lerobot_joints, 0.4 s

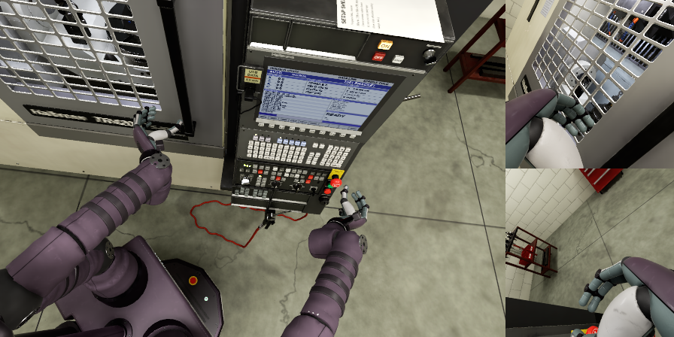R joints 1 27 5 90 105 -12 -20, 778 -139 1191, 73 62 -28, 46 -75 -47, 30, tips 15 19 139, 24 64 140, 6 65 140, -8 32 71, -22 31 63. L joints 65 -41 58 134 101 -44 9, 447 380 1284, 86 41 -30, 43 -90 0, 75, tips 15 3 140, 21 -87 140, 4 -87 141, -12 -88 136, -27 -90 121. Torso joints 595. Camera 262 -135 2081, 33 26 -91, 77 -64 9
{"right_j1.pos": 0.6, "right_j2.pos": 27.0, "right_j3.pos": 5.0, "right_j4.pos": 89.5, "right_j5.pos": 105.2, "right_j6.pos": -12.5, "right_j7.pos": -20.5, "right_grip.pos": 26, "right_thumb_x.pos": 15.2, "right_thumb_y.pos": 19.2, "right_thumb_z.pos": 139.5, "right_index_x.pos": 24.1, "right_index_y.pos": 64.3, "right_index_z.pos": 140.2, "right_middle_x.pos": 6.2, "right_middle_y.pos": 64.6, "right_middle_z.pos": 140.1, "right_ring_x.pos": -8.4, "right_ring_y.pos": 32.1, "right_ring_z.pos": 70.6, "right_little_x.pos": -22.2, "right_little_y.pos": 31.3, "right_little_z.pos": 62.8, "left_j1.pos": 64.8, "left_j2.pos": -40.9, "left_j3.pos": 57.9, "left_j4.pos": 133.6, "left_j5.pos": 101.4, "left_j6.pos": -43.7, "left_j7.pos": 8.6, "left_grip.pos": 66, "left_thumb_x.pos": 15.0, "left_thumb_y.pos": 3.1, "left_thumb_z.pos": 139.6, "left_index_x.pos": 20.8, "left_index_y.pos": -87.2, "left_index_z.pos": 140.3, "left_middle_x.pos": 3.8, "left_middle_y.pos": -87.0, "left_middle_z.pos": 140.6, "left_ring_x.pos": -12.3, "left_ring_y.pos": -88.1, "left_ring_z.pos": 135.9, "left_little_x.pos": -27.3, "left_little_y.pos": -90.4, "left_little_z.pos": 120.5, "t1.pos": 594.7}

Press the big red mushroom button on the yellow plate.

{"right_j1.pos": -7.8, "right_j2.pos": 34.7, "right_j3.pos": -4.7, "right_j4.pos": 89.6, "right_j5.pos": 85.5, "right_j6.pos": -10.2, "right_j7.pos": -5.0, "right_grip.pos": 26, "right_thumb_x.pos": 15.6, "right_thumb_y.pos": 18.7, "right_thumb_z.pos": 139.7, "right_index_x.pos": 24.1, "right_index_y.pos": 64.4, "right_index_z.pos": 140.2, "right_middle_x.pos": 6.2, "right_middle_y.pos": 64.6, "right_middle_z.pos": 140.1, "right_ring_x.pos": -8.4, "right_ring_y.pos": 32.1, "right_ring_z.pos": 70.6, "right_little_x.pos": -22.2, "right_little_y.pos": 31.3, "right_little_z.pos": 62.8, "left_j1.pos": 64.8, "left_j2.pos": -40.9, "left_j3.pos": 57.9, "left_j4.pos": 133.6, "left_j5.pos": 101.3, "left_j6.pos": -43.6, "left_j7.pos": 8.7, "left_grip.pos": 66, "left_thumb_x.pos": 15.0, "left_thumb_y.pos": 3.7, "left_thumb_z.pos": 139.8, "left_index_x.pos": 20.5, "left_index_y.pos": -87.3, "left_index_z.pos": 140.1, "left_middle_x.pos": 3.8, "left_middle_y.pos": -87.0, "left_middle_z.pos": 140.6, "left_ring_x.pos": -12.2, "left_ring_y.pos": -87.9, "left_ring_z.pos": 135.8, "left_little_x.pos": -27.4, "left_little_y.pos": -90.4, "left_little_z.pos": 120.5, "t1.pos": 594.9}
